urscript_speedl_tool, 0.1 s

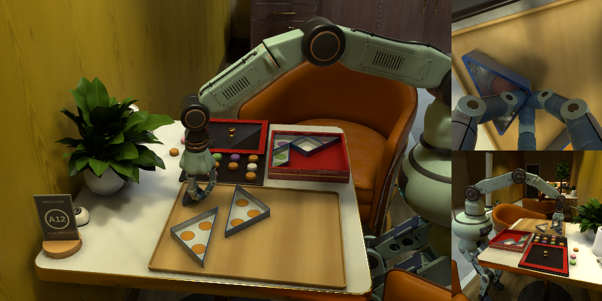R -89 759 1064, 0 100 0, 59 0 -80, 0, tips 0 -10 145, 5 3 145, -6 3 145. Base. Camera 1538, -1 50 86, 100 2 0

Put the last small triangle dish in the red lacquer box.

speedl(in_tool([-0.005, 0.008, -0.071, 0.00, 0.00, 0.00]), a=5)
rq_move(213)
set_thumb([0.000, -0.007, 0.010])
set_index([0.000, 0.000, 0.000])
set_middle([0.000, 0.000, 0.000])
set_base([0.000, 0.000, 0.00])
